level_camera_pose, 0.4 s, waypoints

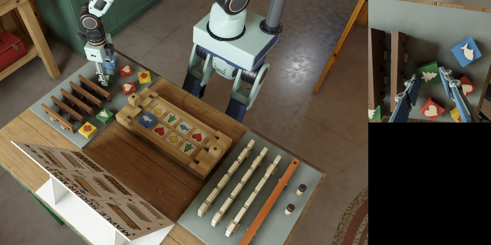R -296 956 882, 0 100 0, 26 0 97, 45. Base. Camera 999, 1 82 57, 100 -1 0
R426739470500600500526500597045 B500500500

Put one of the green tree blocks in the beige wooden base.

R431727466500600500510500600038
